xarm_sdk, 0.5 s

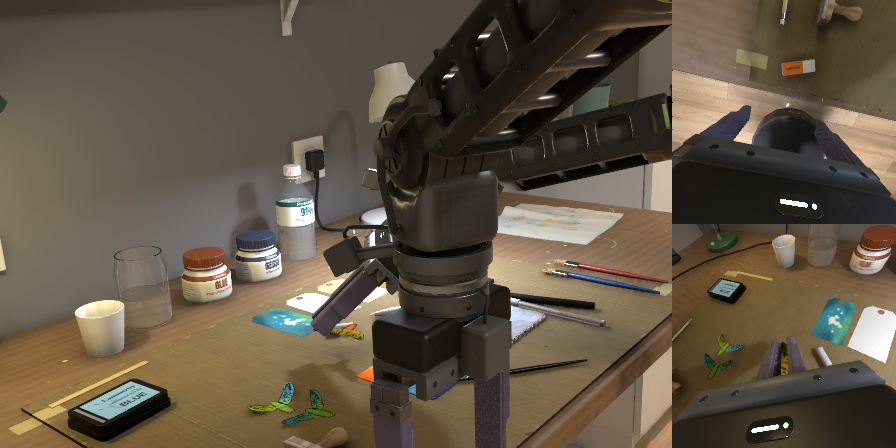R 817 -82 790, 56 46 -69, 64 -77 1, 12. L 472 147 820, 0 0 -100, 0 -100 0, 110. Camera 163 589 1176, 66 -71 -27, -74 -67 -6
right.set_servo_cartesian([816.9, -82.4, 790.3, 179.6, -46.4, 40.4])
right.set_gripper_position(93)
left.set_servo_cartesian([472.3, 147.3, 819.6, -180.0, 0.1, 0.0])
left.set_gripper_position(850)

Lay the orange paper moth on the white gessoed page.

right.set_servo_cartesian([762.9, -177.3, 790.4, 179.9, -46.3, 40.4])
right.set_gripper_position(83)
left.set_servo_cartesian([472.2, 147.1, 819.7, -180.0, 0.0, 0.0])
